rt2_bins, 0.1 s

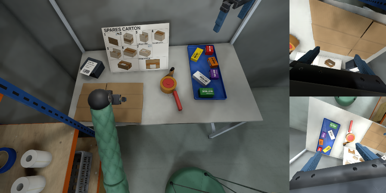R 663 -329 500, 0 0 -100, 0 100 0, 110. L 809 156 164, 36 -22 -91, 53 85 0, 110. Base. Camera 428 152 845, 40 -19 -90, -54 -84 -6

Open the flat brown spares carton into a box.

0 128 128 128 128 128 128 0 128 128 128 128 128 128 0 131 128 127
